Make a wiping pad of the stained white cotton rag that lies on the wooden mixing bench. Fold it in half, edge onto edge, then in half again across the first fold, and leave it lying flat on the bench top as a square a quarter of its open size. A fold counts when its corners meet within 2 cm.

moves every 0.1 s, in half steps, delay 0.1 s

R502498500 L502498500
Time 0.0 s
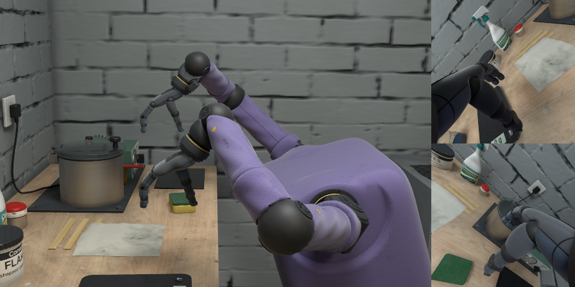C512 R464571617501600500400501499083t517489604i526592607m507592607e515556682 L478589517499600500600501500082t517511604i526408607m507408607e532579456

hold
R502500502e498500500 L502500500e500498500
R502500502e500494502 Le504492499
Re502490502 Le506488499
Re502486502 Le508484499
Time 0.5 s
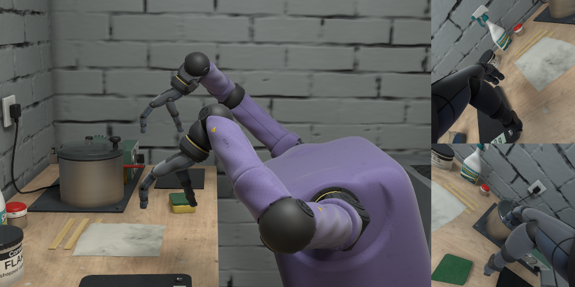C512 R464571617501600500400501499083t517489604i526592607m507592607e516556682 L478589517500600500600500500082t517511604i526408607m507408607e533578456

Re503486505 Le509482497
Re503482505 L502500502e513478498
Re506480503 Le511476496
R500500500e506478503 Le513478498
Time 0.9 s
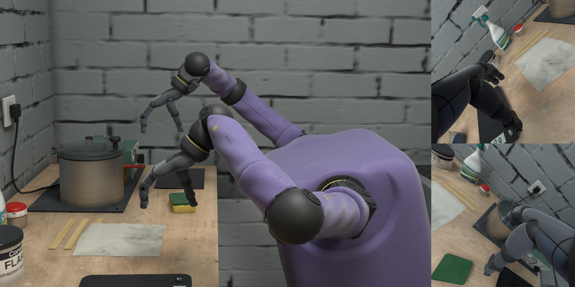C512 R464571617501600500400501499083t517489604i526592607m507592607e517552683 L478589517500600500600500500082t517511604i526408607m507408607e536574455

Re504480503 Le513478498
R502498500e506478503 L502498500e513474498
Re506478503 L504498501e512474500
Re506478503 Le510474500
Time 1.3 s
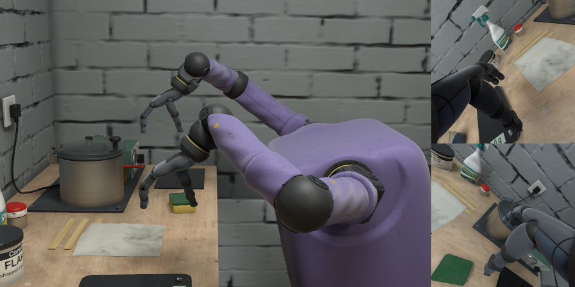C512 R464571617501600500400501499083t517489604i526592607m507592607e519546684 L478589517500600500600500501082t517511604i526408607m507408607e539569454

R502496502e504478501 Le508472499
Re504480501 Le508476501
Re502484500 L504496501e506482501
R502498500 Le504484501
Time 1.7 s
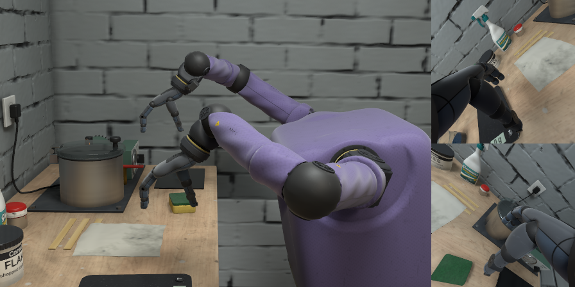C512 R464571617501600500400501499083t517489604i526592607m507592607e520541685 L478589517500600500600500500082t517511604i526408607m507408607e542563454

hold
hold
hold
hold
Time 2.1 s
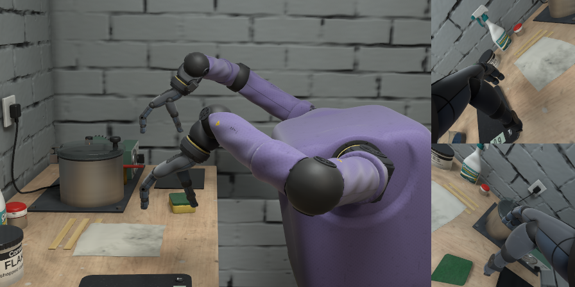C512 R464571617501600500400501499083t517489604i526592607m507592607e520540685 L478589517500600500600500501082t517511604i526408607m507408607e543561454

hold
hold
R502498498t500501500i500499500m500499500 L500496502t500499500i500501500m500501500
R497506485t500511501i500488500m500488500e494494487 L490502508t500489501i500512500m500512500
R488518465500498500500e481502470 L477510516498502500500
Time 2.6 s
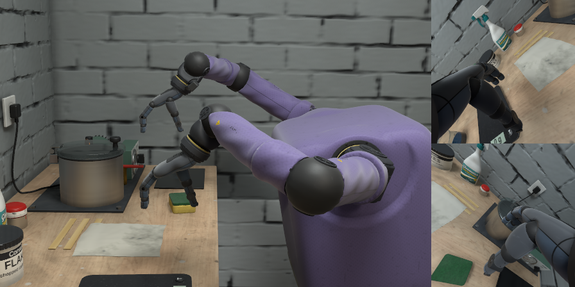C512 R464571617501600500400501499083t517489604i526592607m507592607e520540685 L478589517500600500600500501082t517511604i526408607m507408607e543561454

R479530448500496500500t500515501i500489500m500489500e470510454 L462518522498504500500t500485501i500512500m500512500
R473542434500496500500t500513500i500489500m500489500e464516441 L451522526500504500500t500487500i500511500m500511500
R472542428500496502500t500512500i500488500m500488500e466518439 L448522529500504502500t500488500i500512500m500512500
R472544428498496502500t500506500i500490500m500490500e467522435 L450524530500504502500t500496500i500503500m500501500
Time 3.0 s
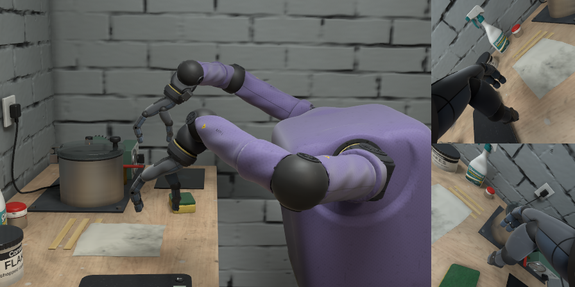C512 R459577606501600500400501497058t517505606i526578607m507578607e515541676 L470592521500600500600500498057t517495606i526422607m507422607e536561458

R474546430498496502500t500504500i500495500m500495500 L452526530500504500500t501486499i500509499m500505500
R473552432500496502500t500504500m500499500 L452528528500504500500t500496500i500504500m500502500
R477556437500496502500t501513498i500492498m500496499 L455530527500504502500t501485498i500513498m500507499
R478560443t500503500i500496500m500498500 L459534525500504502500t499504500i500501500m500501500
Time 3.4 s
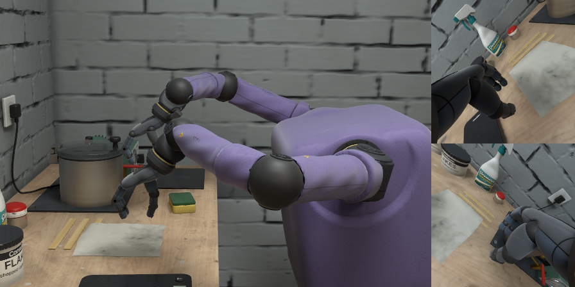C512 R453588591500600500400500494042t517512606i526569607m507569607e509546662 L459599527500600500600500495037t517484605i526431607m507431607e528563465

R480566450500498500500t500498500i500499500m500499500 L464536522
R482570454500496500500i500502501m500502501e485540447 L468536521500502500500
R487560461i500502500m500502500 L475532518i500499500m500499500
R491546470 L481526515500502500500
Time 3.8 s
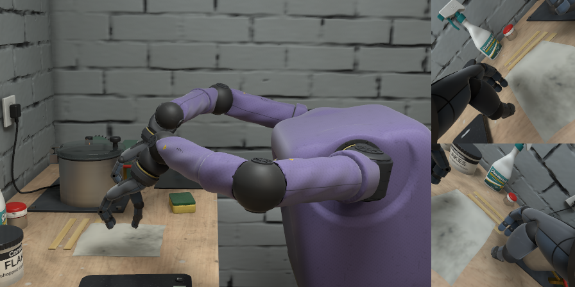C512 R448603579501600500400501492037t517514605i526567607m507567607e505554650 L450607532500600499600500493038t517486605i526432607m507432607e521566471

R495532481 L488516510
R498520489500498502500 L493510507
R499508496
hold
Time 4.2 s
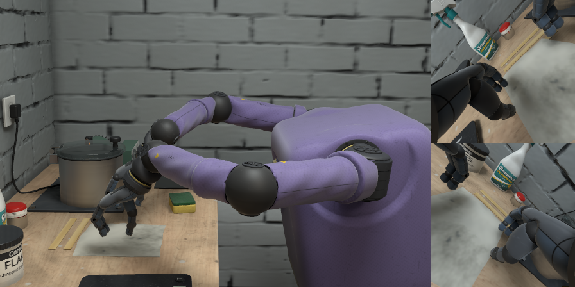C512 R446612574500600500400500491039t517513605i526568606m507568606e504559645 L446612534500600499600499492040t516488605i526432606m507432606e519569474

L502496500
hold
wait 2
R504496503 L504496503
R505494505 L506494503
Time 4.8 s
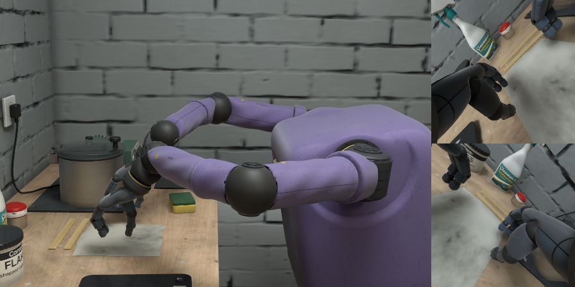C512 R446612574500600500400500490039t517513605i526568606m507568606e504559645 L446612534500600500600500492040t516488605i526432606m507432606e519569474

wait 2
L502496502
hold
R502504500 L502500502
R504522501 L501510504
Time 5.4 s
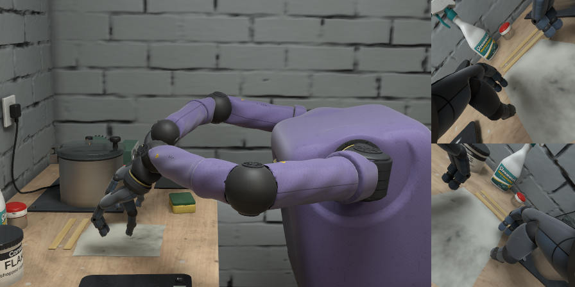C512 R446611574500600500400500490039t517513605i526568606m507568606e504559645 L446611534500600500600500492040t516488605i526432606m507432606e519569474

R504538501 L501522506
R504546503 L501530506
R502542502500498500500 L501532504
R502534502 L504528503
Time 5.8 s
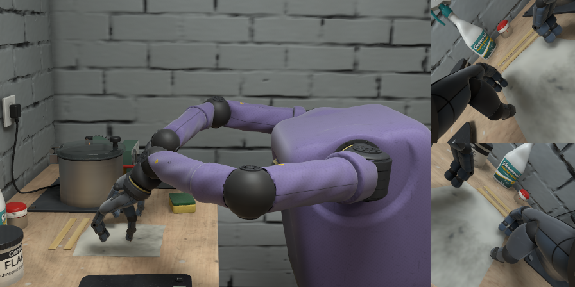C512 R446619574500600500400500490039t517513605i526568606m507568606e503563645 L446616535500600499600500492040t516488605i526432606m507432606e518571474

R502522500 L504520501
R504512501 L504512501
R504504503 L502506500
R502502502 L502504502
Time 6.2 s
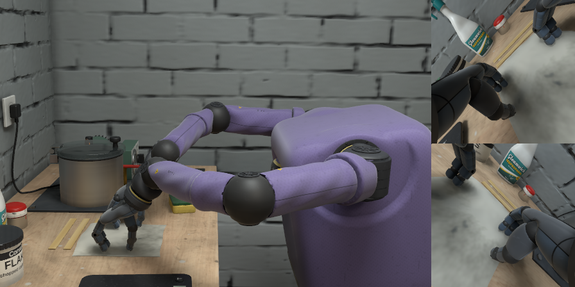C512 R446625574500600500401500490039t517513605i526568606m507568606e503567645 L446621535500600499600500492040t516488605i526432606m507432606e518573474

R502502502 L502502502
hold
L502498500
hold
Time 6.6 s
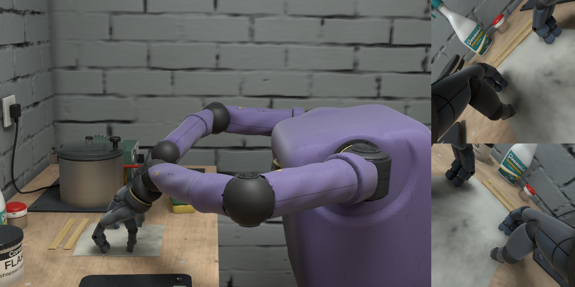C512 R446625574500600500401500490039t517513605i526568606m507568606e502567645 L446622535500600500600500492040t516488605i526432606m507432606e518574475

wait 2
R504502501 L502500502
L502502502
Ri500501500m500501500
Rt500499501
L504500501500500500500
hold
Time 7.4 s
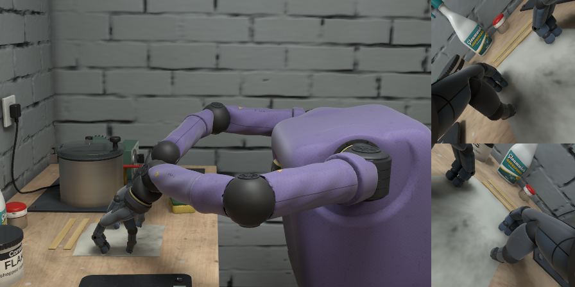C512 R446625574500600500401500490040t517513606i526568606m507568606e502567645 L446622535500600500600500493039t516488605i526432606m507432606e518574475

R502504502
L502502500
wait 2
L502504500i500499501m500499501
hold
Rt500500499
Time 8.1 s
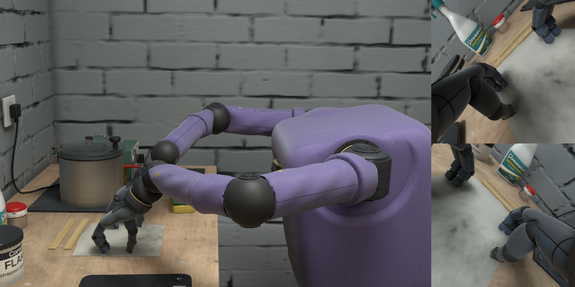C512 R446625574500600500401500490040t517512606i526568606m507568606e502567645 L446622535499600500600501492039t516488605i526433607m507433607e518574474

hold
Rt500505499i500495500m500495500 L504504501t500495500i500505500m500505500
Rt500505500
Lt500495500i500505500m500505500
Rt500504500i500495500m500495500 L504506501t500496500i500505500m500505500
Rt500504500i500495500m500495500 Lt500496500i500505500m500505500
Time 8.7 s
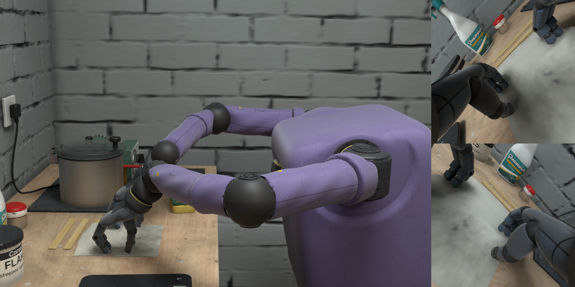C512 R446625574500600500401500489034t517515605i526565606m507565606e502567645 L446622535499600500600501493032t517484605i526436607m507436607e518574474

Rt500504500i500495500m500495500 Li500505500m500505500
Rt500504500i500495500m500495500 Lt500496500i500505500m500505500
Rt500504500i500495500m500495500 Lt500496500i500505500m500505500
Rt500505500i500495500m500495500 Lt500496500i500505500m500505500
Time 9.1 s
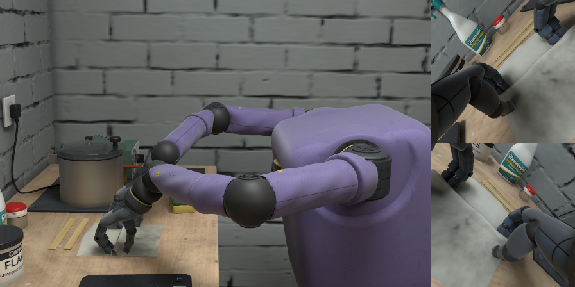C512 R446625574500600500401500489025t516517606i526558606m507558606e502567645 L446622535499600500600501492022t516481606i526442607m507442607e518574474

R504506503t501500500i500495500m500495500 Lt500495500i500505500m500505500
Ri500495500m500495500 Lt500495500i500505500m500505500
R502504502i500495500m500495500 Lt500495500i500505500m500505500
Ri500495500m500495500 L502504500t501495500i500505500m500505500
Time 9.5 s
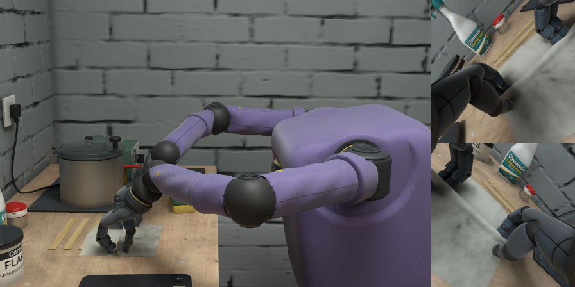C512 R446625574500600500401500489018t516519605i526553606m507553606e502567645 L446622535499600500600501492014t516478606i526448606m507448606e518574474

Rt500499500i500495500m500495500 Lt501494500i500505500m500505500
R504506503i500495500m500495500 Lt501494500i500505500m500505500
Ri500496500m500496500 Lt500494500i500505500m500505500
Ri500496500m500496500 Lt500494500i500505500m500505500
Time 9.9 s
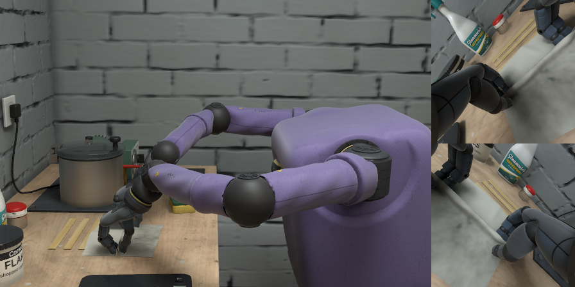C512 R446625574500600500401500489013t516518605i526546606m507546606e502567645 L446622535500600500600500492002t517472606i526454606m507454606e518574475

Ri500496500m500496500 L502506498t500493499i500505500m500505500
Ri500496500m500496500 L502506498t500492499
Rt501507500i500499500m500499500 Lt501487496i500506497m500504498
Rt502520496i500492495m500496498 Lt503475490i500514491m500508495
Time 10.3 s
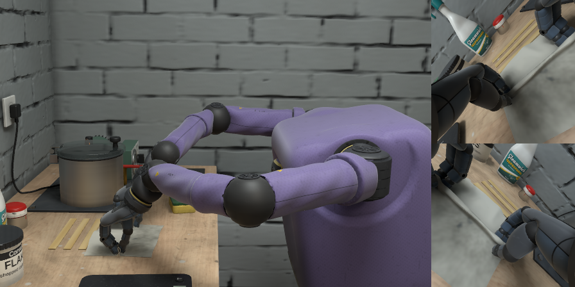C512 R446625574500600500401500489008t516518605i526542606m507542606e502567645 L446622535500600500600500492000t516470607i526457607m507457607e518574475

Rt503531490i500485490m500492495 Lt504465482i500521486m500513493
Rt504532487i500482488m500490495 Lt504466482i500522486
Li500521486
Ri500482489
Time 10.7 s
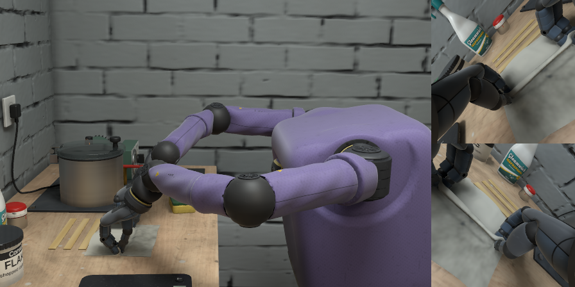C512 R446625574500600500401500489000t517528605i526539605m507539605e502567645 L446622535499600500600501492000t517469606i526458607m507458607e518574475

Rt503528487i500482488m500490495
Rt503529487i500481488m500489495
R504502503 L504504499
R504488503499500504500 L504490499500500502500
R504470501499500508500t503531486 L504470499501500506500
R506444503498500514500i500482487 L504442499502500514500
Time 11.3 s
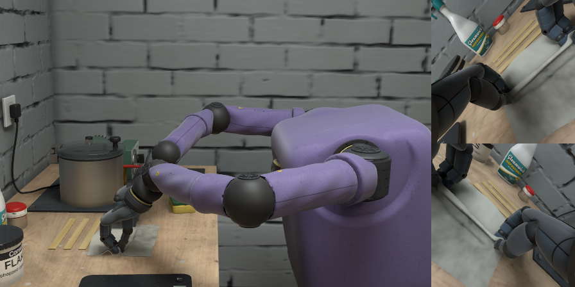C512 R446624574498600500401498489000t517527605i526539606m507539606e502567645 L446621535499600500600501492000t517468606i526458607m507458607e518574474

R508426503499500518500 L506424501500500520500
R508424503497500526500e507458516 L506424501502500525500
R506434503497500530500 L504434501501500529500
R506454503497500528500 L504452501501500529500
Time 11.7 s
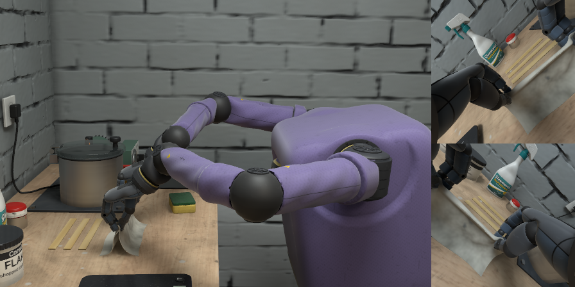C512 R447609574482598498402482489000t517528605i526539606m507539606e504559648 L447607535483598501598517493000t517468606i526458607m507458607e521570471

R504474503498502522500 L504472503502500523500
R504486503497500516500 L504488501501500516500e508500491
R504492503498500512500 L504492501500500512500
hold
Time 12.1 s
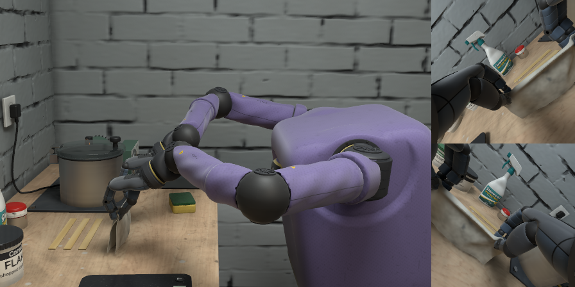C512 R447604574467594496406467491000t517528605i526539606m507539606e504556651 L446601535466594502594534493000t517468606i526458607m507458607e524570468

hold
hold
hold
hold
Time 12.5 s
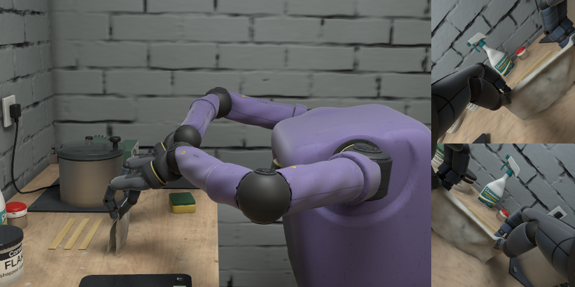C512 R447604574466594496406466491000t517528605i526539606m507539606e504556651 L446601535466594502594534493000t517468606i526458607m507458607e524570468

hold
hold
hold
hold
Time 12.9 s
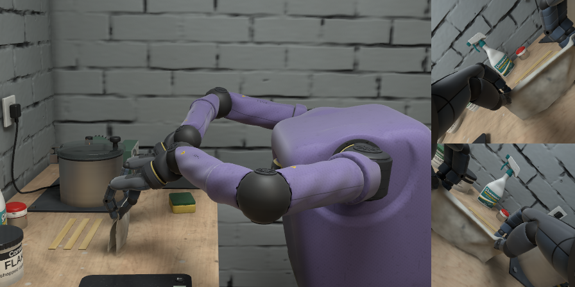C512 R447604574466594496406466491000t517528605i526539606m507539606e504556651 L446601535466594502594534493000t517468606i526458607m507458607e524570468

R514504502 L514504500
R528512503 L528512501
R542518503500500502500 L542518501
R550520503e500502502 L552520503
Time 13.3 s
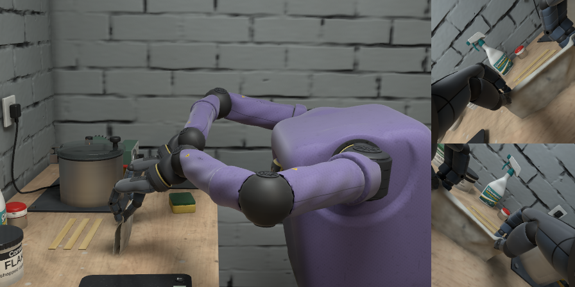C512 R450606574466594496406466491000t517528605i526539606m507539606e504557651 L450603535466594502594534493000t517468606i526458607m507458607e525571467

R554524503 L557522502
R557524502 L557524502
R554528503 L554526503
R552530503 L552530503
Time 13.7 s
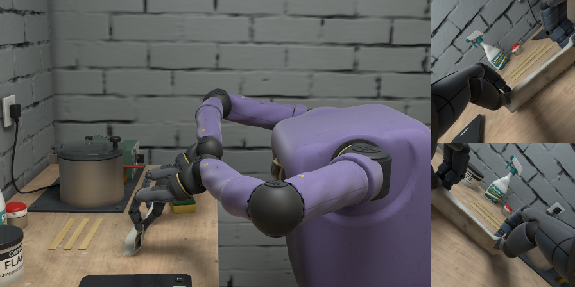C512 R462612574465594496407465491000t517528605i526539606m507539606e504558652 L462609535466594502594534493000t517468606i526458607m507458607e529574463

R550534503e497514493 L550532503
R548534502e498512489 L548532502
R540528503 L542528501
R532522502 L532522502
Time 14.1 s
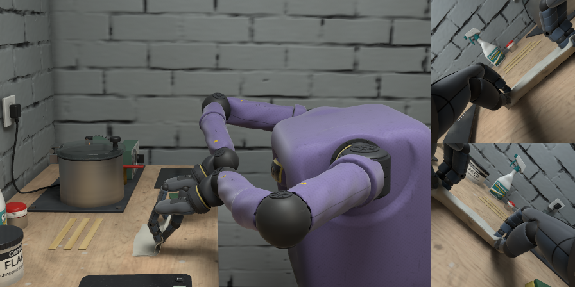C512 R472619574466594496407465491000t517528605i526539606m507539606e503560651 L472616535466594502594534493000t517468606i526458607m507458607e532578460

R524516502 L522516502
R516510503 L516508503
L510504502e500498498
Le498494500
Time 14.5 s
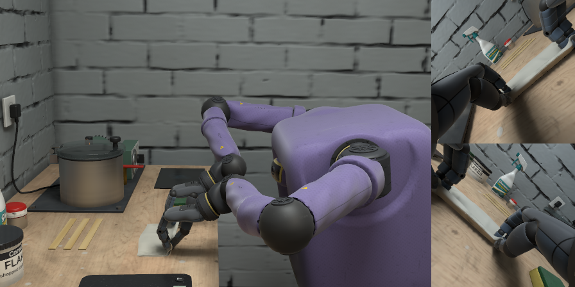C512 R476623574466594496407465491000t517528605i526539606m507539606e503563650 L476620536466594502594534493000t517468606i526458607m507458607e533580460

hold
hold
R504496503t503530486m500490494 Lt504467483m500512493
Rt502520492i500493494m500500498 L504494501t502479491i500509493m500502497
Rt500498500i500517501m500515501 Lt500503499i500487500m500487501
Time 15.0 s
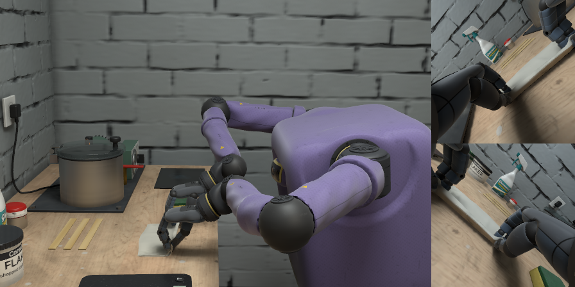C512 R476623574466594496407466490000t517528605i526539606m507539606e503563650 L476620535466594502594534493000t517468606i526458607m507458607e533579459

R502494500t499481501i500532501m500531502 L502494500t500522500i500471500m500472501
R502494500500500498500t499475501i500530501m500528501 L502494502t500528500i500473500m500474500
R504490501t499480500i500522499 L504490503500502498500t500523500i500479499m500483499
R510476502501500496500i500509499m500509499 L509476504501504496500t500511499i500491499m500491499
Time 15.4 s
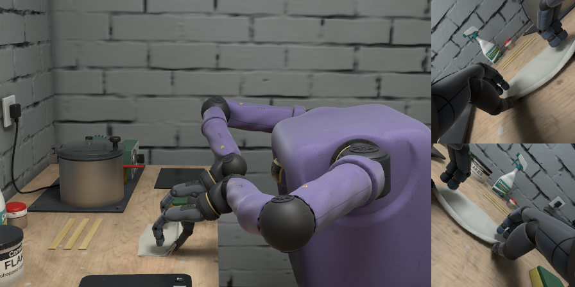C512 R476622574467594496406466491040t517512606i526567607m507567607e503563650 L476619535466594502594534493039t517487606i526432607m507432607e533579459

R515458507501498492500t500498499 L514460502499508492500t500503500
R508440526503492484500e510458544 L507450507497524485500
R500432549504486476500e519450578 L498448514497540481500
R491438572504480476500e526462604 L492462521497550483500
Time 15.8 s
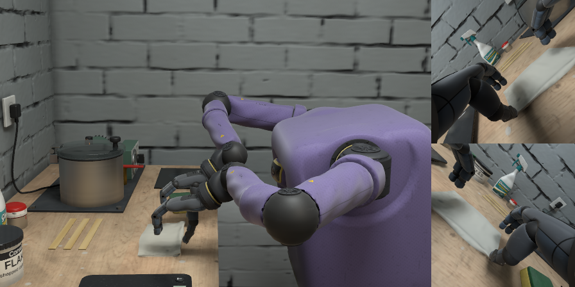C512 R478615576473596497405473488050t516507605i526573607m507573607e504558654 L478613536473596504595528484050t517493606i526427607m507427607e535574458

R489450587504474478500t500500501e534480616 L489478527496556489500
R487458595506472479500e542488617 L487492528495558491500
R486456593505474481500e545490599 L487492528495558491500
R490464581505476485500e541496578 L489496528495558491500
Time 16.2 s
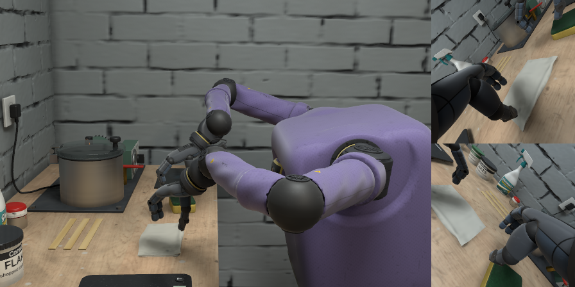C512 R476604594490599497405490471050t516507606i526573607m507573607e512551678 L476607541485598509583517447050t517493606i526427607m507427607e536569457

R492470566504480489500 L489498528493558493500
R495482538503488492500 L489504528491558494500
R500494514503496496500 L489510528491558494500
L489512528492560497500
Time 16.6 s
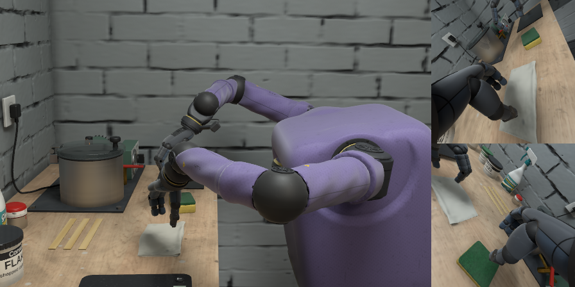C512 R474598607500600499410499457050t516507606i526573607m507573607e519551691 L473608547495600508554509417050t517493606i526427607m507427607e529568463

R502498500 L491510529492558497500
L494508525492550499500
L495506519494540501500
L496504513494528501500
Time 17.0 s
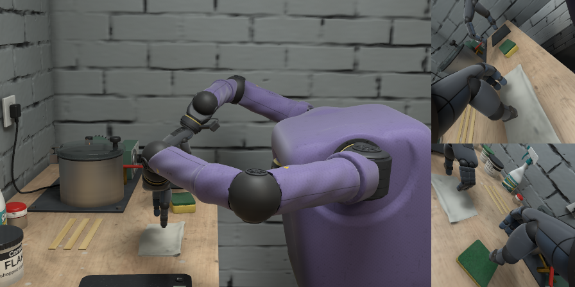C512 R474598608500600500410500457050t516508606i526573607m507573607e519551691 L470610553500600503516503401050t517493606i526427607m507427607e519572473

L499500508496518499500
L501500504
hold
hold
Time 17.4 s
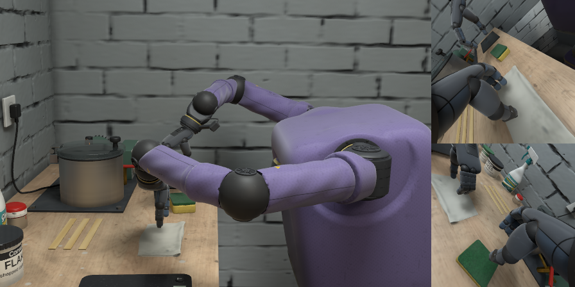C512 R474598608500600500410500457050t516508606i526573607m507573607e519551691 L469611555500600500501500400050t517493606i526427607m507427607e516573478

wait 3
R502498498 L502498498
hold
hold
R502498500
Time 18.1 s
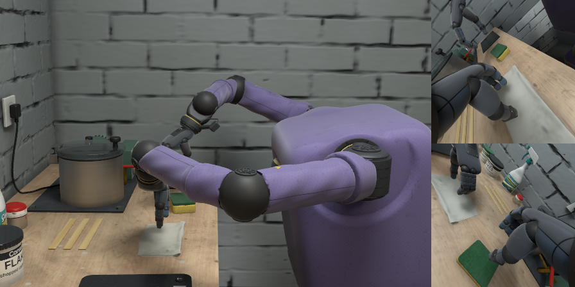C512 R474598607500600500410500457050t516508606i526573607m507573607e519551690 L469611555500600500502500400050t517493606i526427607m507427607e516573478

hold
Lt508500500i500501500m500501500
Lt511500499
hold
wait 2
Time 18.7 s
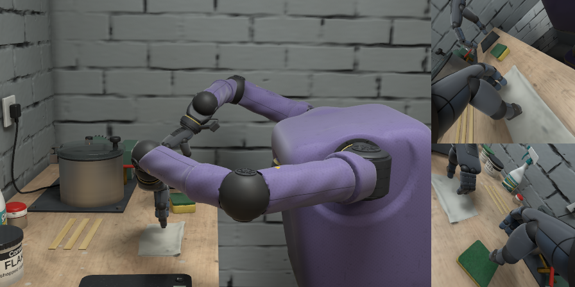C512 R474598607500600500410500457050t516508606i526573607m507573607e519551690 L469611555500600500502500400050t527493605i526427607m507427607e516573478

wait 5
L502506502500502500500
L503520509500504500500
L502534513500506500500
L502540511
